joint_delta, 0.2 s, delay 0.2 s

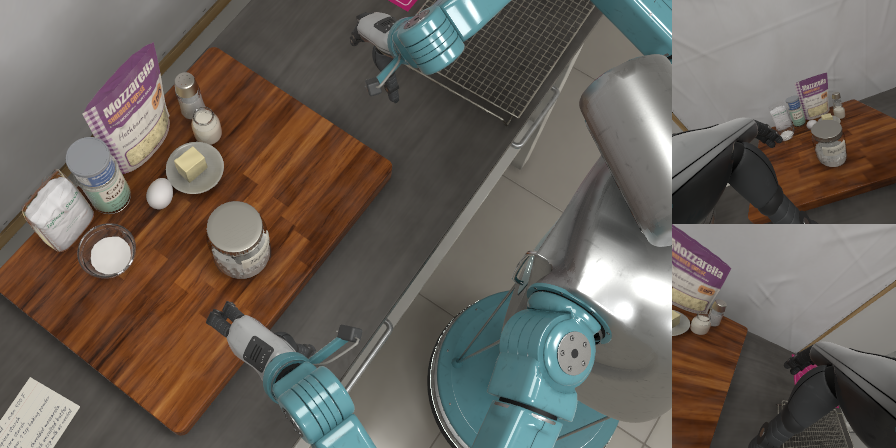R joints 123 7 -94 90 -100 101 -75, 510 -12 277, 0 0 -100, 89 -45 0, 96, tips 15 -12 123, 21 106 124, 4 106 125. L joints -48 72 83 125 93 -69 36, 395 419 259, 16 -36 -92, -98 -18 -10, 96, tips 15 18 119, 21 -108 122, 4 -112 121. Torso joints 293. Camera 142 612 1395, 22 -31 -93, -81 -58 0

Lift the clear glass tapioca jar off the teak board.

R558478412514611518690500 L519456302494441740574500t500503500i500494498m500498500
